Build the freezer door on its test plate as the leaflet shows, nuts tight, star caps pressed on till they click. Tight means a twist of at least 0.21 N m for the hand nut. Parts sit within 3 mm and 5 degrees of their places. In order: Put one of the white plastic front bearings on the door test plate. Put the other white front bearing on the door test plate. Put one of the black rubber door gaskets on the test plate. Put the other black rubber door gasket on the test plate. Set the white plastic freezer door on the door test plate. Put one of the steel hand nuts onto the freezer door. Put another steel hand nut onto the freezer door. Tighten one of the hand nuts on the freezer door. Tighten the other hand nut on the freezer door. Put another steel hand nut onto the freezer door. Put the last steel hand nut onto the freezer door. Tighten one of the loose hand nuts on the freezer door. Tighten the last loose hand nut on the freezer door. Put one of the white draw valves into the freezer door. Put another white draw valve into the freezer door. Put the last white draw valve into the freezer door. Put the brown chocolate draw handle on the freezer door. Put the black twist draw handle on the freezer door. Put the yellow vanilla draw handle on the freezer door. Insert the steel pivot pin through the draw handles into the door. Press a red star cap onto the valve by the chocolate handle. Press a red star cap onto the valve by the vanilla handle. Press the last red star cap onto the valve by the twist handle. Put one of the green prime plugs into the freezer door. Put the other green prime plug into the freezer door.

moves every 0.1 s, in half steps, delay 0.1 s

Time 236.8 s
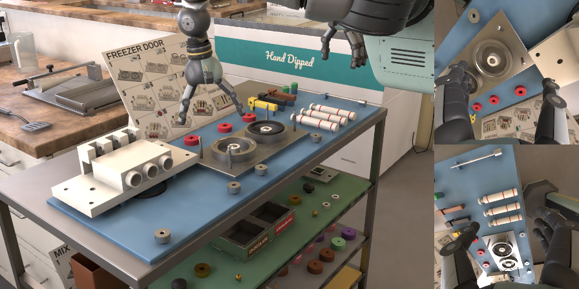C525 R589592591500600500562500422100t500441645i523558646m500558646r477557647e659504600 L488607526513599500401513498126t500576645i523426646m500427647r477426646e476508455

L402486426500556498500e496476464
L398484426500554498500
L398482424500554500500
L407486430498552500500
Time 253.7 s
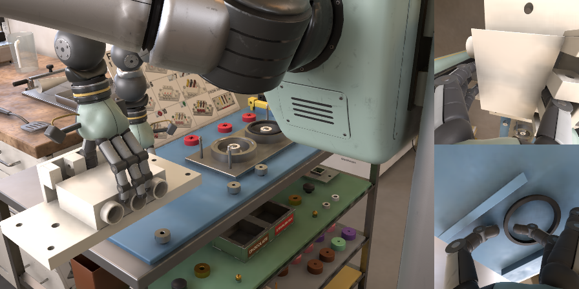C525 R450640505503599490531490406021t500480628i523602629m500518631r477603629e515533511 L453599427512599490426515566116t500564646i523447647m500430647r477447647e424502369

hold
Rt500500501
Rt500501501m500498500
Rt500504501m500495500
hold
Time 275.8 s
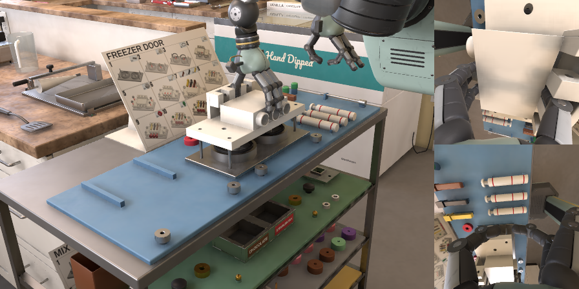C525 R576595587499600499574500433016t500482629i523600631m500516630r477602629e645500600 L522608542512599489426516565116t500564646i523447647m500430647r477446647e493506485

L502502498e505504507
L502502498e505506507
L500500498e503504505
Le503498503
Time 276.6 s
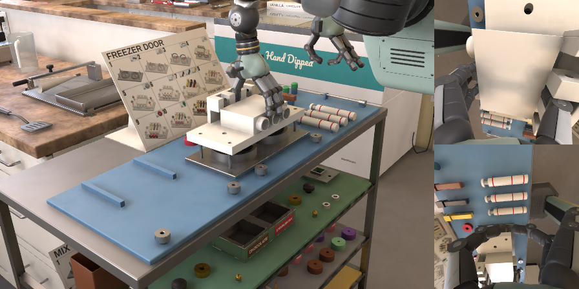C525 R576595587499600499574500433016t500482629i523600631m500516630r477602629e645500600 L522611542512599489425516564116t500564646i523447647m500430647r477446647e493508485

L499478496
L497470495e504482499
L499478496t500476503m500514503r500515500e504490501
L501492496e502502502
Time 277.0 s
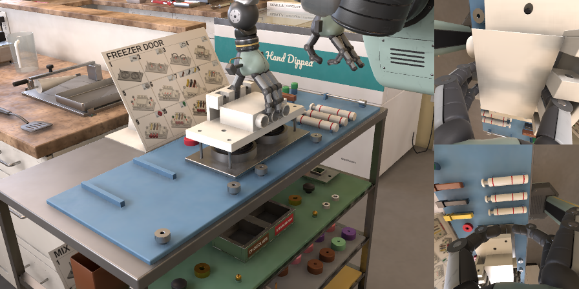C525 R576595587499600499574500433016t500482629i523600631m500516630r477602629e645500600 L522609542511599489425516564116t500564646i523447647m500430647r477446647e493507485

L501500496e503504505
L498500498e503502505
Le503500503
hold
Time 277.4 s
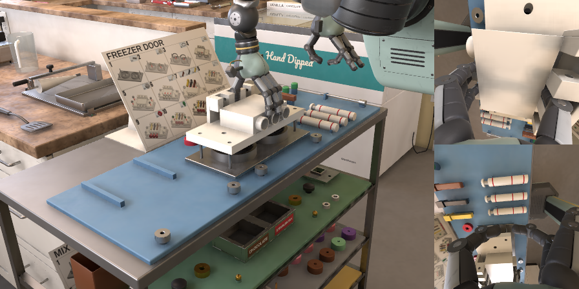C525 R576595587499600499574500433016t500482629i523600631m500516630r477602629e645500600 L522611542512599489425516564116t500564646i523447647m500430647r477446647e493508485

L501488496
hold
L501486496
L501478496
L502472498e506486501
L502480498e505492503
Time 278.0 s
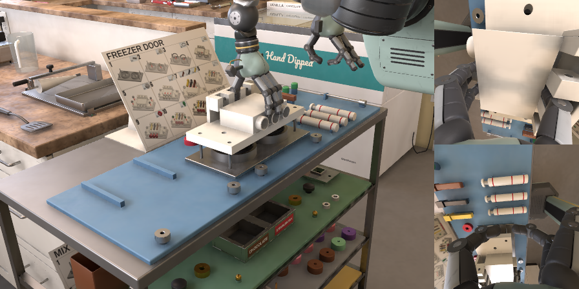C525 R576595587499600499574500433016t500482629i523600631m500516630r477602629e645500600 L522609542512599489425516564116t500564646i523447647m500430647r477446647e493507485

L503492497e505498505
L501500496e503504505
L501500496e503504505
L501496496e505500505
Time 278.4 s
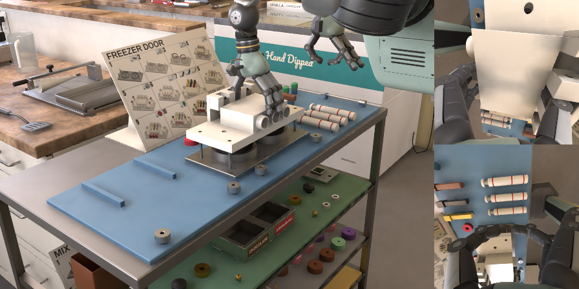C525 R576595587499600499574500433016t500482629i523600631m500516630r477602629e645500600 L522611542511599489425516564116t500564646i523447647m500430647r477446647e493508485

Le503496503
hold
hold
L498478498
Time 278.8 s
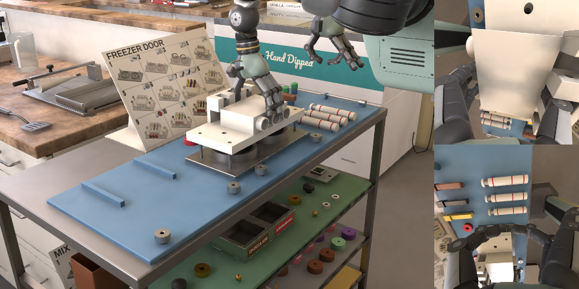C525 R576595587499600499574500433016t500482629i523600631m500516630r477602629e645500600 L522611542511599489425516564116t500564646i523447647m500430647r477446647e493508485

L497472497
L498478498504500501500
L499492496
L501500496
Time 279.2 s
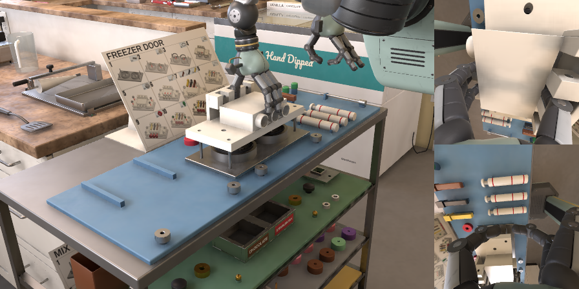C525 R576595587499600499574500433016t500482629i523600631m500516630r477602629e645500600 L522609542512599490425516565116t500564646i523447647m500430647r477446647e493507484

L498500498502500502500
L500494498
hold
L501488496
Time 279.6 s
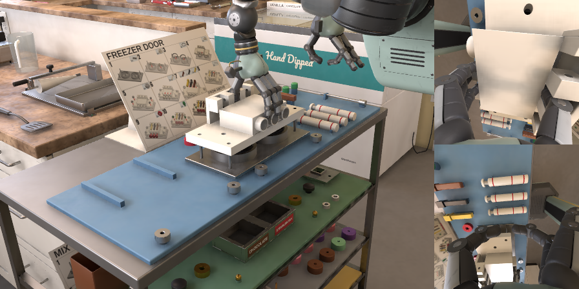C525 R576595587499600499574500433016t500482629i523600631m500516630r477602629e645500600 L522611542512599489426516565116t500564646i523447647m500430647r477446647e493508485

hold
hold
hold
L504498499
L508506500e509508512
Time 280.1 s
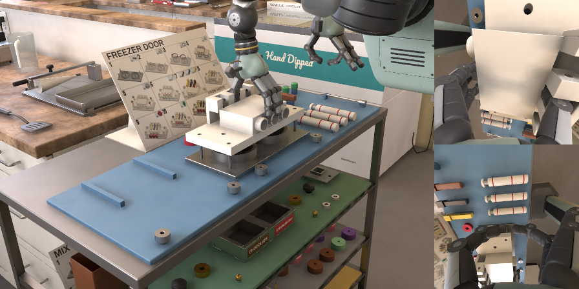C525 R576595587499600499574500433016t500482629i523600631m500516630r477602629e645500600 L522612542512599489425516565116t500564646i523447647m500430647r477446647e493509485

L509506498e509506512
L507502497e508504510
Le505502507
L504492499
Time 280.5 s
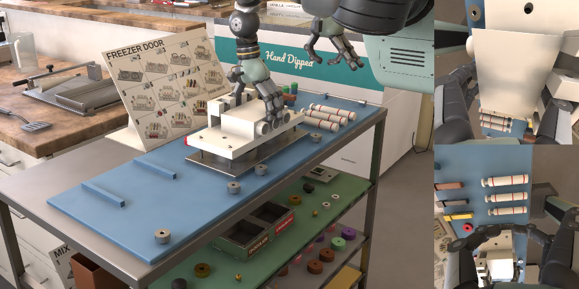C525 R576595587499600499574500433016t500482629i523600631m500516630r477602629e645500600 L522614542512599489426516565116t500564646i523447647m500430647r477446647e493510486

hold
hold
L504494499
L506498499
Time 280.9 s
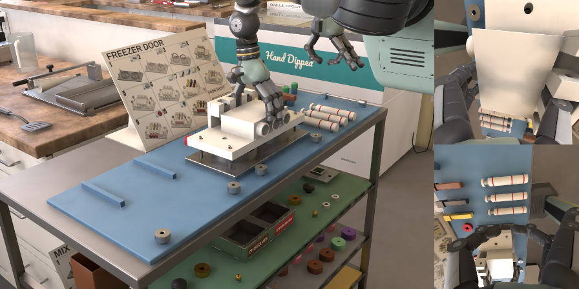C525 R576595587499600499574500433016t500482629i523600631m500516630r477602629e645500600 L522615542512599489426516565116t500564646i523447647m500430647r477446647e493510486

hold
hold
L506492499
hold
L506500499500500500500t500483503i500511500m500511503r500512500
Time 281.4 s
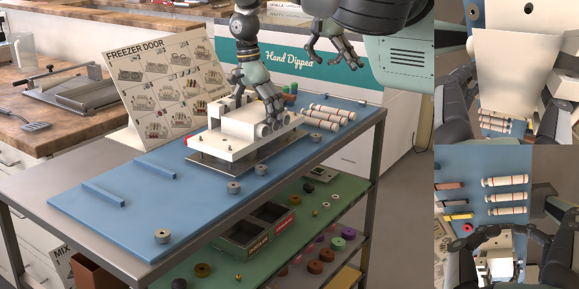C525 R576595587499600499574500433016t500482629i523600631m500516630r477602629e645500600 L522616542512599489425516565116t500564646i523447647m500430647r477446647e493511486

Lt500494501i500504500m500504501r500504500
Lt500501500i500499500m500499500r500499500
hold
Li500499500m500499500r500499500
Lt500499500i500499500m500499500r500499500
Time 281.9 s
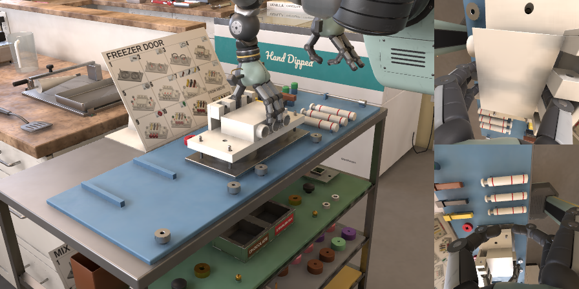C525 R576595586499600500574500433016t500482629i523600631m500516630r477602629e645500600 L523616542512599489425516565121t500567645i523445647m500428646r477444647e493511487

Lt500501501i500497500m500498500r500497500
Lt500503501i500490500r500491500
Lt500508500i500481499r500487500
Li500478498r500489501
Li500489499
Lt500503499i500499500r500495499
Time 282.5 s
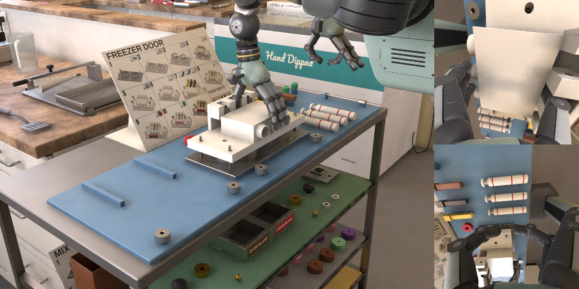C525 R576595586499600500574500433016t500482629i523600631m500516630r477602629e645500600 L523616543512599489425516564126t500575645i523424646m500426646r477430647e493511486

L505498497t500501500i500503501r500496499
L505478497t500499501
L505454497t500498501
L505434497
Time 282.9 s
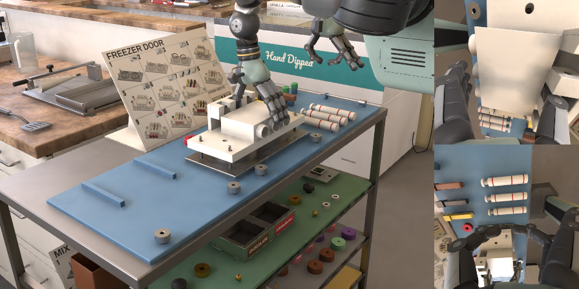C525 R576595587499600499574500433016t500482629i523600631m500516630r477602629e645500600 L523612543512599489425516564126t500575645i523426646m500426646r477426646e493508485

L503426495e508452492
L503438495e508458492
L501458496
L499474496t500501500
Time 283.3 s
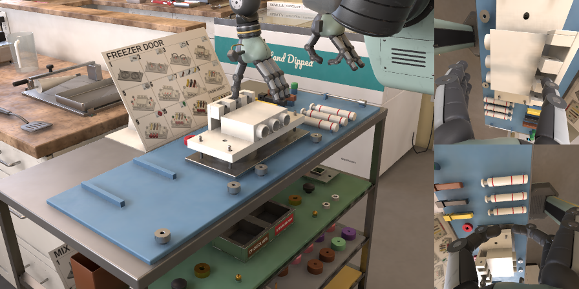C525 R576595586499600499574500433016t500482629i523600631m500516630r477602629e645500600 L523600543512599490425516565126t500574646i523426646m500426646r477426646e494501483

L499484496
hold
hold
L501498496t500501499
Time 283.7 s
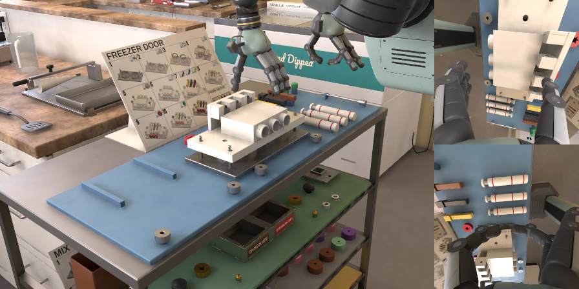C525 R576595587499600499574500433016t500482629i523600631m500516630r477602629e645500600 L523596543512599489426516565126t500575645i523426646m500426646r477426646e494499483

hold
L501498496
Rt500494507i500499501m500506506r500496503
Rt500478516i500493506m500524516r500488510
Rt500456517i500484511m500539517r500479514
Rt500454510i500477513m500545509r500478513
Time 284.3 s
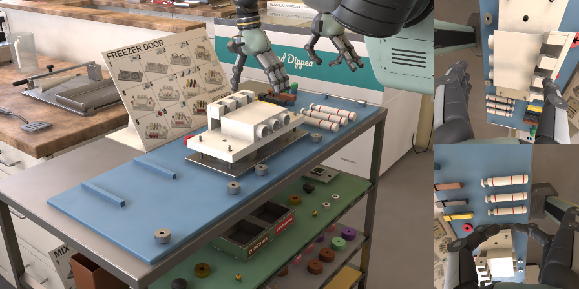C525 R576595587499600499574500433043t500470640i523596635m500530642r477596635e645500600 L523596543512599489426516565126t500576645i523426646m500426646r477426646e494499483

Rt500464501r500485508
Rt500479497i500489505m500516499r500491504
Rt500489497m500510498r500495502
hold
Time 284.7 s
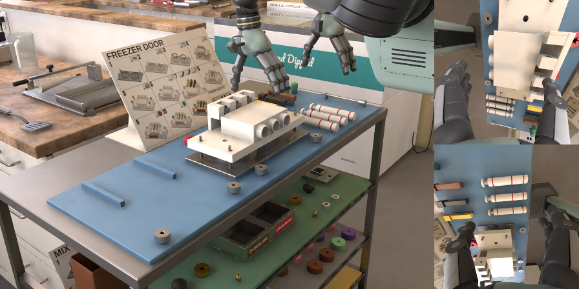C525 R576595587499600499574500433123t500428646i523576646m500569648r477576646e645500600 L523596543512599489425516565126t500576644i523426646m500426646r477426646e494499483

R499496494500502500500t500502499i500497500m500500499r500497500 L499498494500498500500t500497500i500502500m500502500r500503500
R490492481500508500500t500507500i500494500m500494500r500494500 L492494480500488502500t500494500i500506500m500506500r500506500
R476488462500516500500t500510500i500492500m500490500r500492500 L482490461499472504500t500491500i500509500m500509500r500509500e479486467
R456498433500532500500t500511500i500490500m500490500r500490500 L466502433499448506500t500490500i500510500m500510500r500510500e462488440
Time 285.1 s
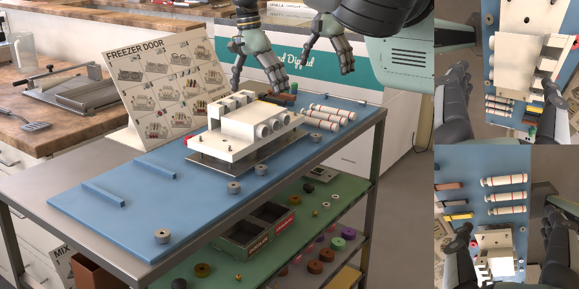C525 R575595585499600499573500431123t500429645i523571647m500570647r477571647e643500600 L523596541511599489423516562126t500573645i523429647m500429647r477429647e493499481

R441510407500544500500t500509500i500490500m500490500r500490500 L455518408496430507500t500490500i500510500m500510500r500510500e446508420
R434516393500548498500t500507500i500490500m500490500r500490500 L448526394496420507500t500491500i500510500m500510500r500510500e441524407
R433518388500550500500t500505500i500490500m500489500r500490500 L446524393496416509500t500493500i500510500m500511500r500510500e446526402
R435518391500552500500t500505500i500489500m500489500r500489500 L450524394494416509500t500494500i500511500m500511500r500511500e455526400
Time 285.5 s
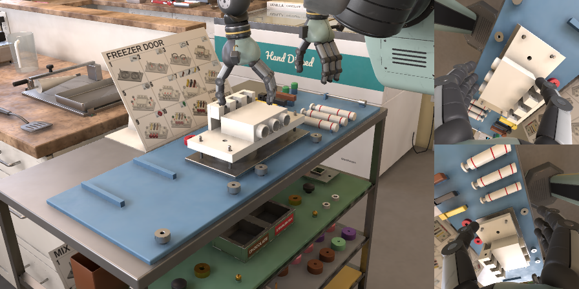C525 R563596568500600500550500413099t500440646i523559647m500557647r477559647e624497599 L513599524510599493402512518102t500561645i523441647m500442647r477442647e482499464

R436516395500552502500t500506500i500489500m500489500r500489500 L454526397494416509500t500494500i500511500m500511500r500511500e465530402
R435514397500552502500t500507500i500489500m500489500r500489500 L452528397494416509500t500493500i500512500m500511500r500512500e472530397
R437512400500552500500t500508499i500489500m500488500r500489500 L450526396496416509500t500492500i500512500m500512500r500512500e480528391
R434514395500552500500t500509499i500489500m500488500r500488500 L450526394496414507500t500491500i500512500m500512500r500512500e489528387
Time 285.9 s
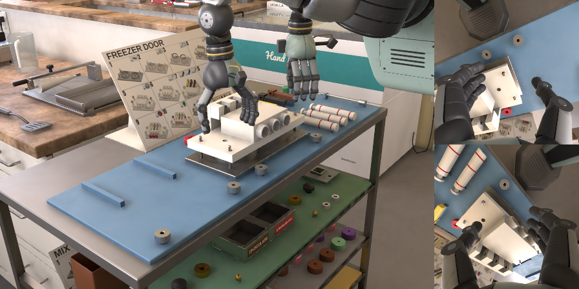C525 R546601542500600500507500400077t500447646i523544647m500542647r477544647e590499587 L500605498507600495415503448079t500554645i523457647m500457647r477457647e473507434

R432516392500552502500t500509500i500489500m500490500r500488500 L450526396497416505500t500490500i500511500m500512500r500512500
R434516393500552502500t500510500i500495500m500495500r500495500 L449528398497416505500t500490500i500505500m500505500r500505500
R439520398498550502500t500510500i500495500m500497500r500495500e419510412 L449530400499416506500t500490500i500505500m500504500r500505500
R448538414498544502500t500510500i500496500m500498500r500496500e433512417 L449528400498414508500t500490500
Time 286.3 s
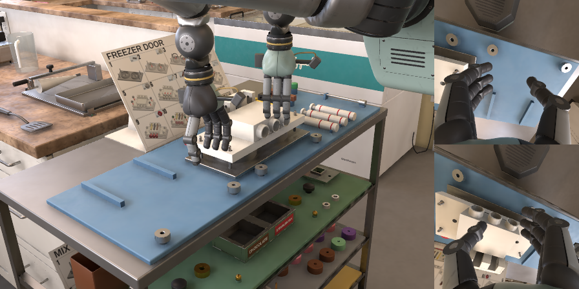C525 R531605518500600500468500405056t500457645i523534647m500531647r477533647e569504569 L488612475506600497464499407057t500543645i523467647m500468647r477468647e474514407

R457554435500534502500t500510500 L449524398498416508500t500489500m500502500
R474568461500520502500t500505499i500496499m500496499r500496499 L451526399499416506500t500497499i500503499m500503499r500503499
R491572484500508502500t500501500i500499500m500499500r500499500 L452528403499418506500t500491498i500506499m500506499r500506499
R500558498t500502500 L457526417499428506500t500497500i500501500m500501500r500499500
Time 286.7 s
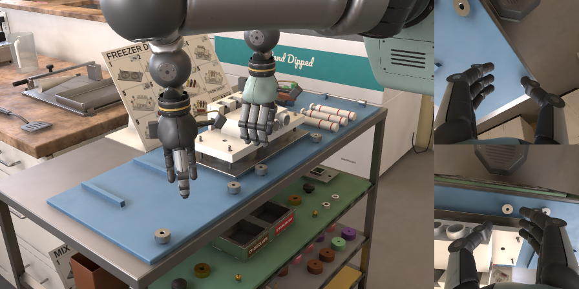C525 R522618505500600500449501414045t500466645i523529647m500529646r477529647e560514558 L476619453503600499529499404046t500535645i523471646m500471646r477471646e484523383

R503540505t500506499i500497500m500498500r500498500e496538501 L468524435499444504500t500495499i500501500m500501500r500501500
R505524505t500513497i500493498m500494498r500494498 L482522461499466504500t500500501i500497501m500497501r500497501
R506514501t500501500i500500499m500501500r500501500 L490522481500484502500i500498500
R502506500i500503500 L499518494500494502500m500498500
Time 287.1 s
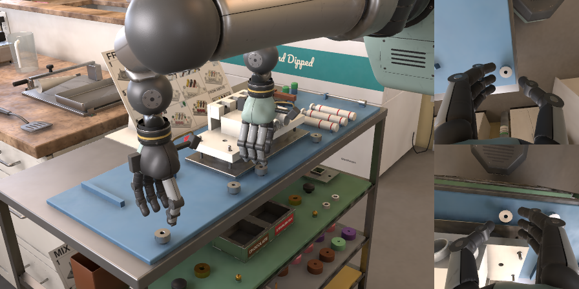C525 R522626505500600500448500414035t500473644i523526646m500525646r477526646e559519559 L469624441500600500561500421041t500531645i523472647m500472647r477472647e489526376

Ri500504501 L502512500
hold
hold
hold
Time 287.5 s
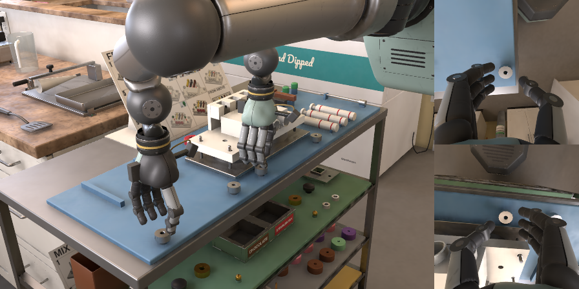C525 R522627505500600500449500414042t500469645i523530647m500529647r477529647e559520559 L469627440500600499562500422043t500532645i523471646m500471646r477471647e488526376

hold
R504498501 L504498501
R505498503 L505498503
hold
L503498503
hold
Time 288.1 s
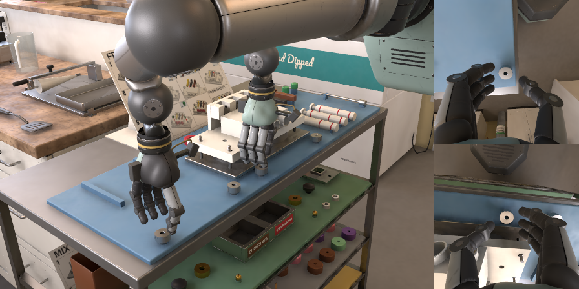C525 R522627506500600500448500414042t500469645i523530647m500529647r477529647e559520559 L469627441500600499562500422043t500532645i523471646m500471646r477471647e488526377

hold
R502516500500502500500 L500514498
R502534500 L500532498500500498500
R502536498 L500534500
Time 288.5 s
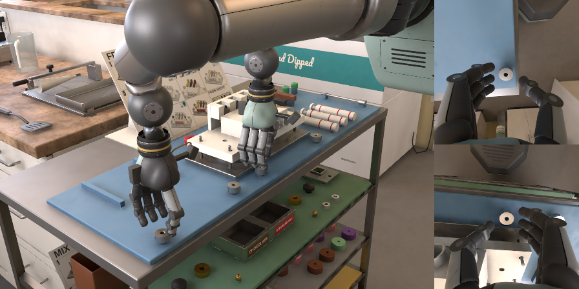C525 R522630506500600500448500415042t500469645i523530647m500529647r477529647e559522559 L469631440500600499562499422043t500532645i523471646m500471646r477471647e487526378

R502528498 L502528502
R502520500 L504518501
R504512501 L504512499
R504506499
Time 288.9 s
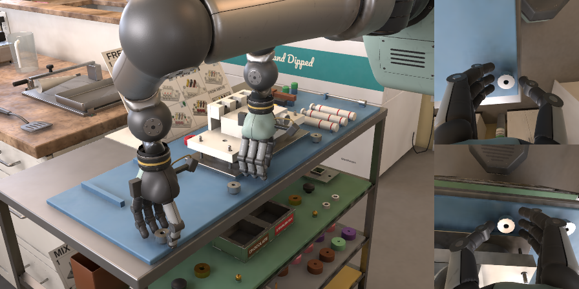C525 R522636506500600500448500415042t500469645i523530647m500529647r477529647e558526558 L469636441501600500562499422043t500531645i523471646m500471646r477471647e486527379

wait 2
Rt500502500i500498500m500498500r500498500 Lt500497499i500501500m500501500r500502499
Rt500505500i500495500m500495500r500494500 Lt500494499i500505500m500505500r500506499
Rt500508500i500492500m500491500r500491500 Lt500491500i500508500m500508500r500509500
Rt500511500i500490500m500490500r500493500 Lt500489500i500510500m500511500r500510500
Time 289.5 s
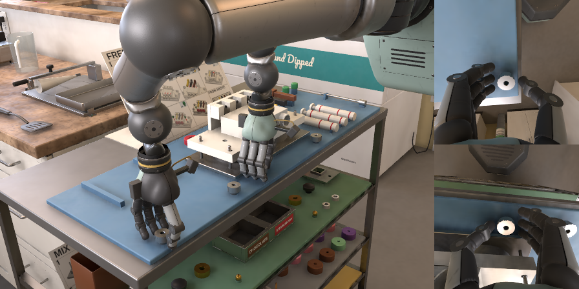C525 R522636505500600500448500415037t500472645i523527647m500526647r477526647e558526558 L469636441501600500562499422037t500528645i523473646m500473646r477474646e486527379

Rt500505500i500495500m500495500r500495500 Lt500498500i500501500m500501500r500501500
Ri500495500m500496500r500495500 Lt500494498i500503499m500503499r500502499
Rt500502499i500500499m500498499r500499499 Lt500495498r500502499
Rt500505498i500499499m500496499r500498499 Lt500494498i500504499m500504499
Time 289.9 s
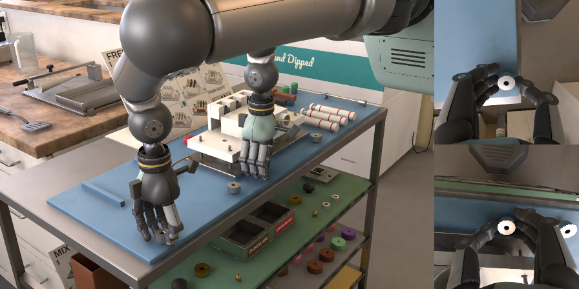C525 R522636505500600500448500415026t500477645i523519647m500521647r477519647e558526558 L469636441501600500562499422026t500522644i523479646m500478646r477479646e486527379

Rt500506498i500499499
Ri500498500m500495499r500498500 Lt500496499
Rt500505499
Rt500505499m500494498 Lm500505499r500501500
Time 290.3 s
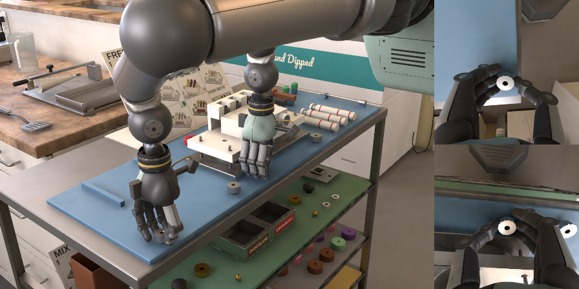C525 R522636505500600500448500415024t500479644i523518646m500521647r477518646e558526558 L469636441501600500562499422024t500520644i523482645m500478646r477481646e486527379

Ri500499500
R502494500t500505499m500493498r500499500
R502474500i500499500
R504448501
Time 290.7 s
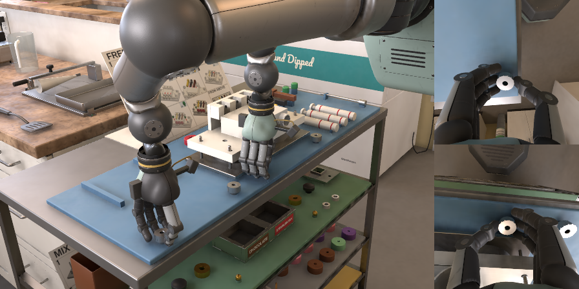C525 R522636505500600500448500415024t500479645i523517646m500521647r477517646e558526558 L469636441501600500562499422024t500520644i523482645m500478646r477482645e486527379

R506416501e507444506
R505392503500494500500e512428509
R508394518500472500500e521424515
R509408535500446500500 L504494501
